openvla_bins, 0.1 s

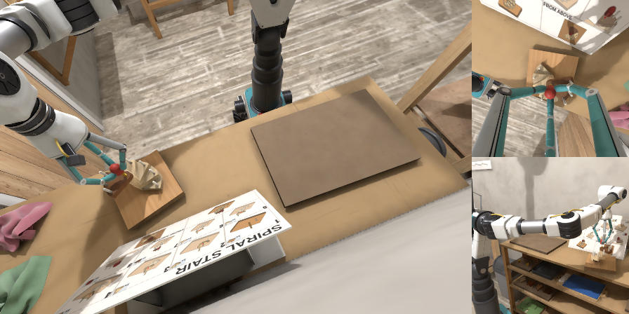R -295 29 523, 10 42 90, -96 28 -2, 19, tips 0 -16 198, 14 8 199, -14 8 198. Base. Camera 621, -10 -43 -90

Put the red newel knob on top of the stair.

128 129 130 128 128 128 26 128 128 128 128 128 128 128 128 128 128 128 128
